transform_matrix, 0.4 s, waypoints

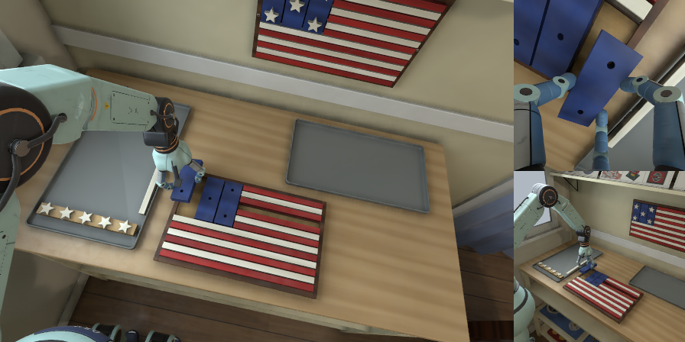R 502 -132 899, -5 -16 -99, 6 99 -16, 60, tips 0 -41 147, 29 21 146, -29 21 146. Base. Camera 160 -308 1647, 47 -3 -88, 14 -99 10
matrix: -0.997 0.057 -0.051 0.502 0.065 0.986 -0.155 -0.132 0.042 -0.158 -0.987 0.899; gripper: 0.060; thumb: 0.000 -0.041 0.147; index: 0.029 0.021 0.146; middle: -0.029 0.021 0.146
base: 0.000 0.000 0.000

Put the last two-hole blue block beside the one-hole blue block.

matrix: -0.996 0.056 -0.063 0.472 0.066 0.984 -0.165 -0.149 0.053 -0.168 -0.984 0.889; gripper: 0.044; thumb: 0.000 -0.033 0.146; index: 0.027 0.016 0.145; middle: -0.027 0.016 0.145
